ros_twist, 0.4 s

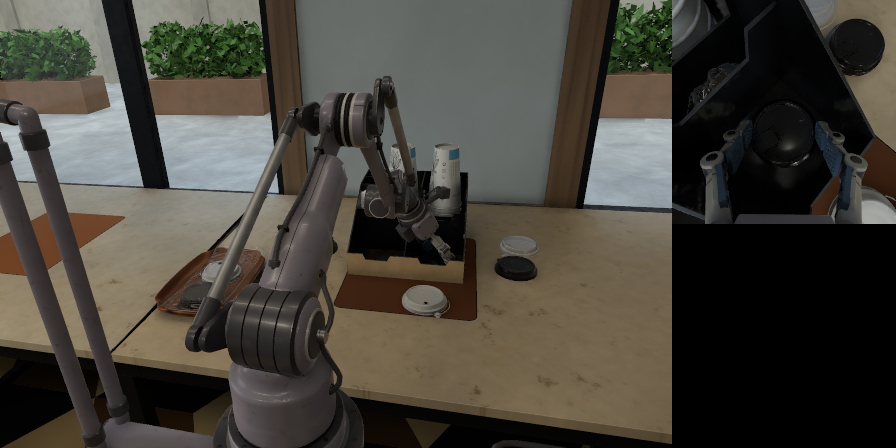R 658 -134 30, 34 -40 -86, -76 -65 0, 79. Camera -378 -170 593, 88 24 -42, 24 -97 -5

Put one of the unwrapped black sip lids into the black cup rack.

twist: {linear: {x: 0.000, y: 0.000, z: -0.006}, angular: {x: 0.00, y: 0.00, z: 0.00}}
gripper: {position: 0.094}
